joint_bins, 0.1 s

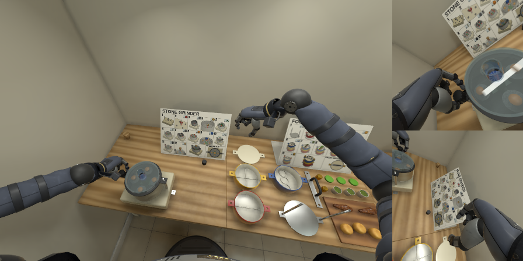R joints 47 51 -43 109 70 -71 -2, 531 -199 376, 0 0 -100, 70 71 0, 27, tips 14 18 124, 15 75 126, 6 44 74, -10 40 66, -22 39 60. L joints 26 75 -66 110 24 -34 59, 438 353 177, -1 -1 -100, -99 11 1, 8, tips 0 -30 124, 32 -61 125, 7 -44 70, -10 -42 62, -22 -40 56. Torso joints 924. Base. Head 0 49. Camera 129 1 833, 66 0 -75, 0 -100 0

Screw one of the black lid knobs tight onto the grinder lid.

128 128 128 128 128 128 128 72 128 128 128 128 128 128 128 128 128 128 128 128 128 128 128 128 128 128 128 128 128 128 46 133 130 128 123 128 128 128 128 128 128 128 128 128 128 128 128 128 128 128 128 128
